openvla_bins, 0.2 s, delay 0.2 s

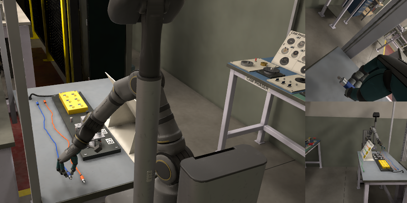R -311 266 1188, -5 90 43, -89 16 -43, 7, tips 12 29 105, 17 48 106, 3 49 105. Base. Camera 1702, 5 -90 -43

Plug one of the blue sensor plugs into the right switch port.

129 121 128 133 132 129 0 128 128 128 128 128 128 128 128 128 128 128 128
